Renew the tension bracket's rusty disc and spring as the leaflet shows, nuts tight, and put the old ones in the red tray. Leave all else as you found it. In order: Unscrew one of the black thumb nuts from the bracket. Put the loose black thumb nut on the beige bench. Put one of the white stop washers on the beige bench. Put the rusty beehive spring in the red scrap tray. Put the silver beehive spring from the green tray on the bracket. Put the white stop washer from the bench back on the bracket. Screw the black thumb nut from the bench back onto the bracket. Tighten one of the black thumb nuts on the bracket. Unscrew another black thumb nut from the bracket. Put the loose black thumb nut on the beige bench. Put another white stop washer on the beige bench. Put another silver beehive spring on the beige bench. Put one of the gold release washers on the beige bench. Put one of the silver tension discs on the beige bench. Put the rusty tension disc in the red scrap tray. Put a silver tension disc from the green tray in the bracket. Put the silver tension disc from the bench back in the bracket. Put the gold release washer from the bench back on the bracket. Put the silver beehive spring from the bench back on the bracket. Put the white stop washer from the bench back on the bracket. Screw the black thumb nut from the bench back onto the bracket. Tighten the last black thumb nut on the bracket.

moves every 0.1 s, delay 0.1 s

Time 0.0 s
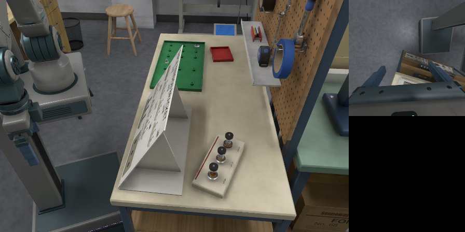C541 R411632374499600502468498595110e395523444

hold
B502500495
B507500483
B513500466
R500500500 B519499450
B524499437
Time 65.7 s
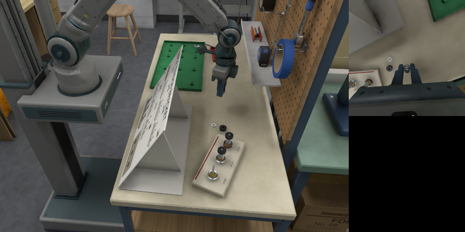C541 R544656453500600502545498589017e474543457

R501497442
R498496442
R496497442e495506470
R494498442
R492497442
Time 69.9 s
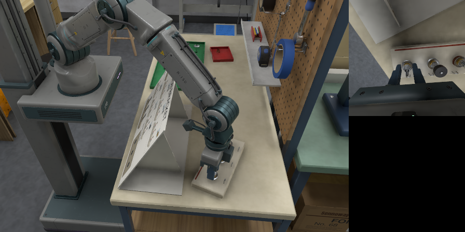C541 R529670380500600502545498589028e470559420

R499489500
R500477502
R501466505
R502466515
R504477530
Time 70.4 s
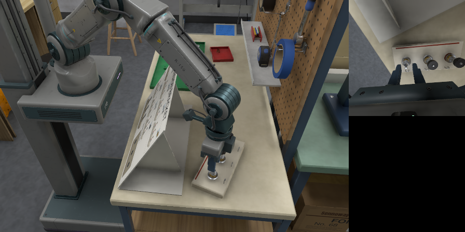C541 R529658382500600502545498589028e466552424

R506491545500500500500
R508500554e501486523
R508505557
R508509558
R507512558
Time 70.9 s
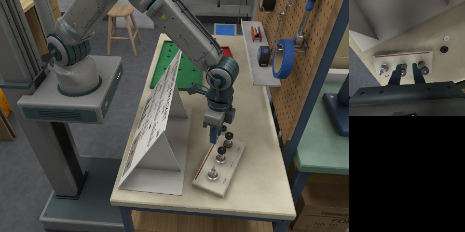C541 R532657408501600501545498589028e468545436

R507514557
R506517555
R506519554
R506522547
R505525534
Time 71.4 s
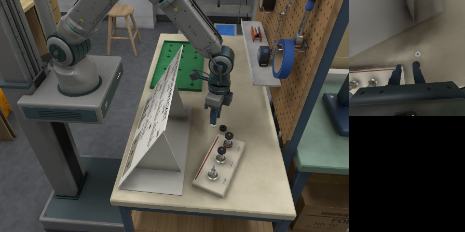C541 R536665434500600502545498589028e473545446

R502525519
R501520508
R500511502
R500504500
hold
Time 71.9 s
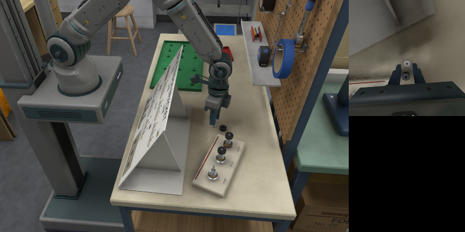C541 R537675442500600502545498589028e479550450

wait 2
R500504500
R500508501
R500511501
R500510500
R499508500
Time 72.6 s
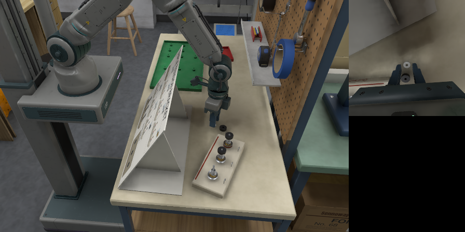C541 R537677442500600502545498589028e480551450

R500506501
hold
R500501500
hold
hold
R500500500500500500481
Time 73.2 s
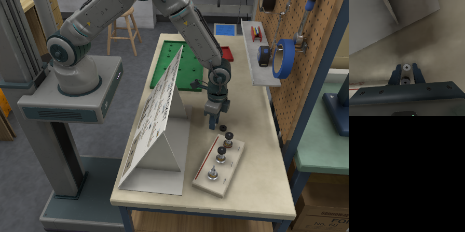C541 R537680442500600502545498589028e481553450

hold
hold
hold
R500499500
R500494500
R500486499
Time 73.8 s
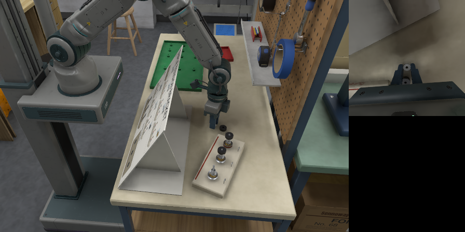C541 R537680442500600502545498589018e481552450

R500474496
R499465490
R497465476
R495471463
R494478454
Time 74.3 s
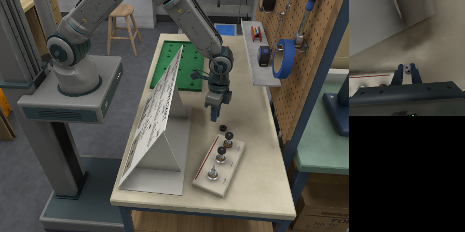C541 R536667437501600502545498589018e475546449

R494483450
R493486448
R493487447
R493488446
R493489446
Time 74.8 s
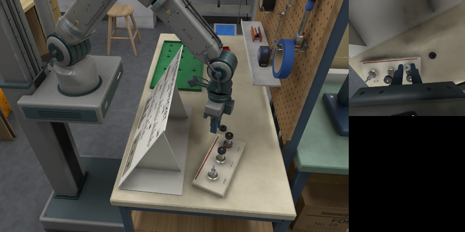C541 R533658412500600502545498589018e468545438

R493491448e492509474
R493493451
R495495458
R496497466
R498500478
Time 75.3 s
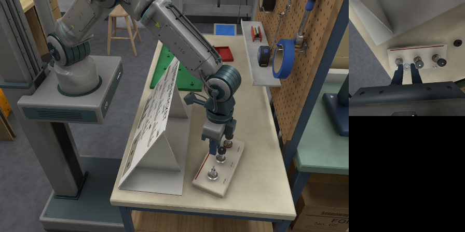C541 R529653386500600502545498589018e465549426

R498502487
R500502495
hold
hold
hold
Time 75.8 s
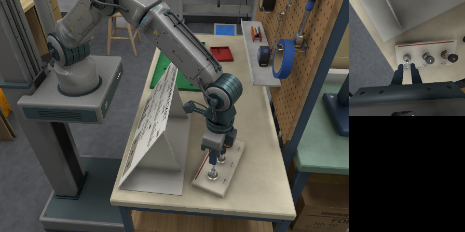C541 R528654379500600502545498589018e465552423

R500507500
R501514500
R501516500
R501513500
R500510500
R500507500
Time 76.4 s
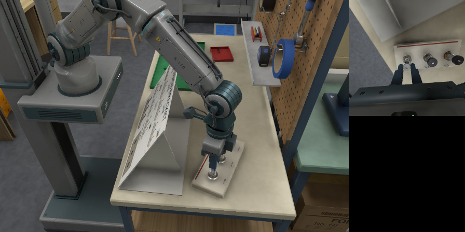C541 R529660379500600502545498589018e467555421

hold
hold
R500499500
R500497500
R500498501
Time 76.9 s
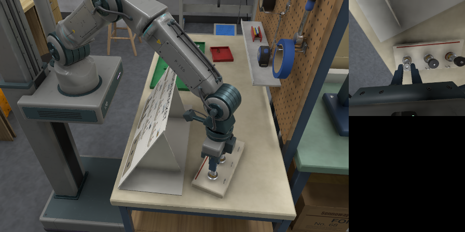C541 R529660379500600502545498589018e467555421

R500502501
R500504500
hold
hold
hold
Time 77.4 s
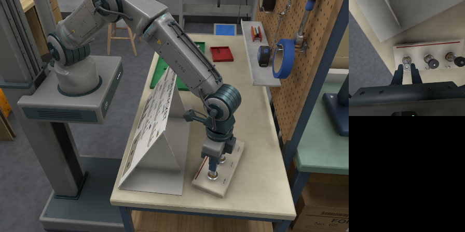C541 R529661379500600502545498589018e467555421

R500504501
R500509501
R500511500
R500509500
R500505500
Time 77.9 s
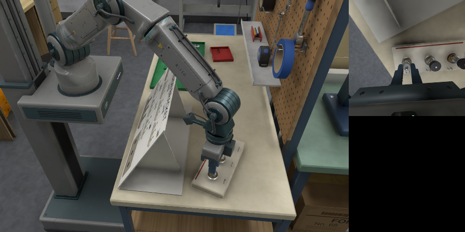C541 R529664380500600502545498589018e468557421

hold
hold
R500500500500500500514
R500500500500500500510
hold
hold
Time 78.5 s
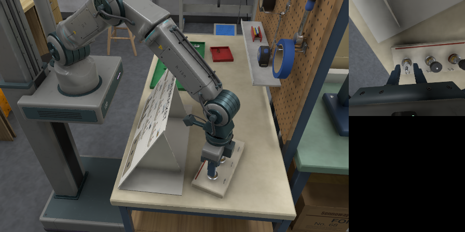C541 R529665380500600502545498589030e468557421

R499499500
R499493500
R500487501
R502478505
R504474513500500500506
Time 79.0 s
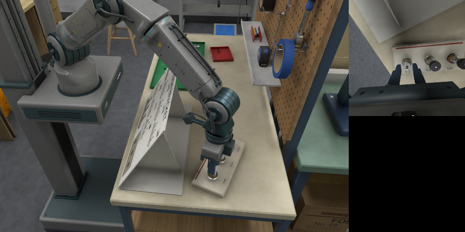C541 R529662380500600502545498589028e467555422

R508479528
R511490541
R513498549
R513501551
R513502552
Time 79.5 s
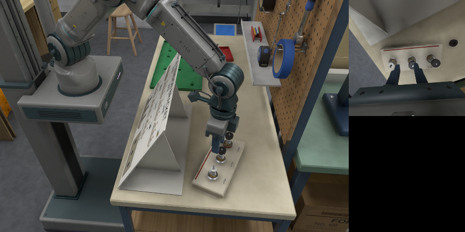C541 R533655395501600502545498589034e467549430

R513503553
R514506552
R514512550
R513521546
R511527541
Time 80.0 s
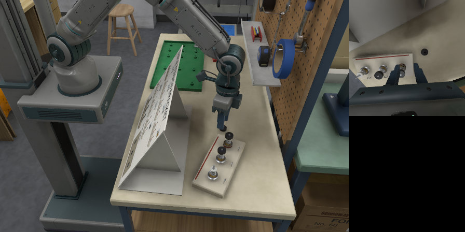C541 R541659424500600502545498589034e474547445

R508528531
R505525520
R502519510
R500513503
R500506501
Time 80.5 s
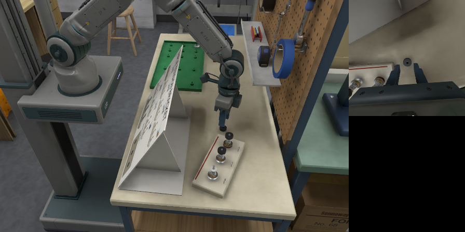C541 R544671436500600502545499589034e480552449

hold
hold
hold
R501504499
R501509499
R501514499
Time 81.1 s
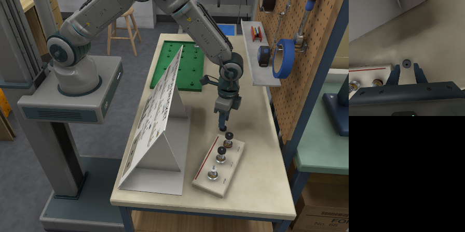C541 R544672436500600502545498589034e481553448

R501516500
R501514500e505508495
R500510500
hold
hold
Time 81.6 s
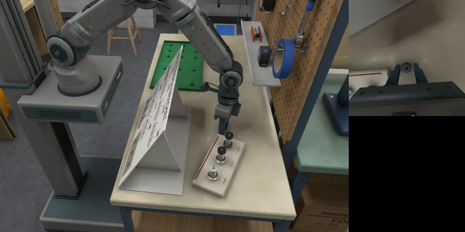C541 R545680436500600502545498589034e484557447

hold
R500500500500500500474
hold
hold
hold
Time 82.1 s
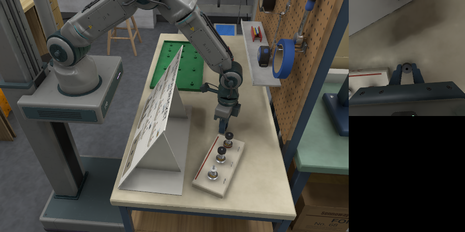C541 R545680436500600502545498589025e484557447

R500497500
R500491500
R499480499500493500500
R498469496500481500500
R497463490500466500500
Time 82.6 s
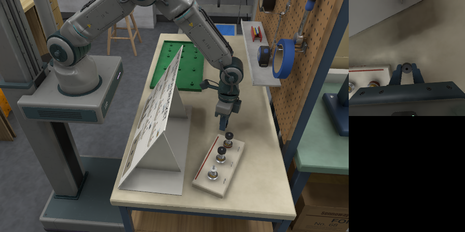C541 R544674436500600502539498592024e482555447

R495464481500452500500
R493469473500444500500
R491475468500441500500
R490480464500440500500
R490485462500440501500
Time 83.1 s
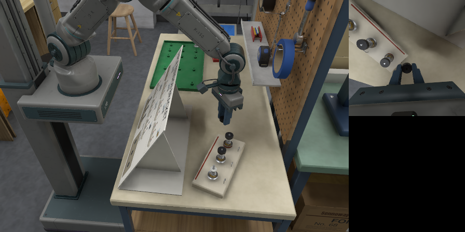C541 R541658424499600501451499587024e471548436

R489490460500440501500
R489494459500439500500
R489495458500439499500
R488496458500440500500e479515464
R489496458500440500500
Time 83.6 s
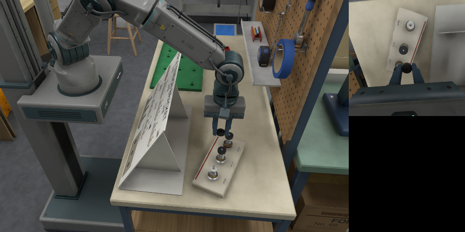C541 R534653400498600499401498487024e458553415

R489497459500440500500
R489497461500440500500
R490498465500441500500
R493500473500449500500
R496503483500463500500e487522478
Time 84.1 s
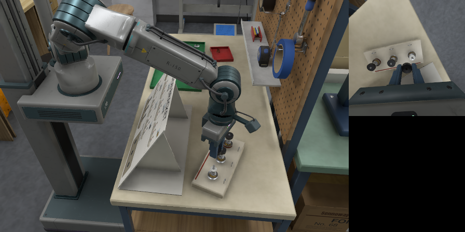C541 R529652382499600498452498412024e450560403

R498503492500478500500e485530474
R498502495500490500500e488523481
hold
hold
hold
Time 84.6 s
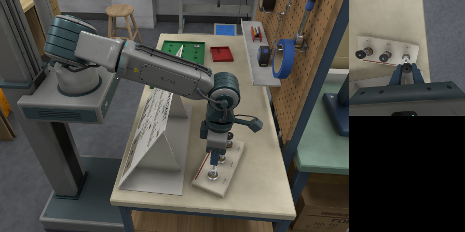C541 R528653379500600498479498402024e445570394

hold
R500507501
R500514501
R500516501
R500513500
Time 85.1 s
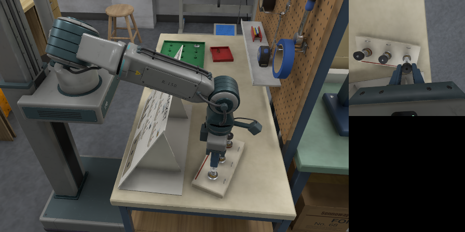C541 R528657379500600498479498402024e446572394

R500510500
R500508500
hold
hold
R499503501
R499504501
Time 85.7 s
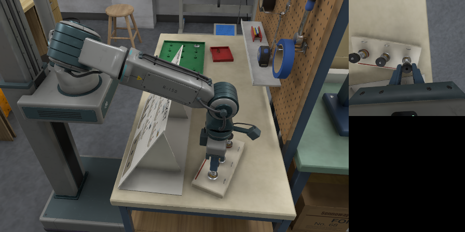C541 R528660379500600498479498402024e446573393

hold
hold
hold
hold
hold
R500503499500502500500
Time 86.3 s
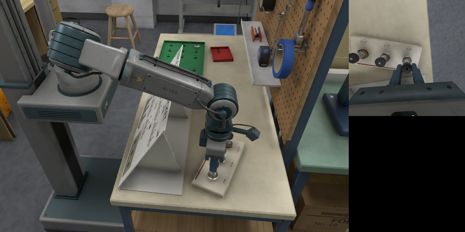C541 R528661379500600498479498402024e446573393

R500505500500503500500
R500506500500504500500
R500505500500504500500
R500504500
hold
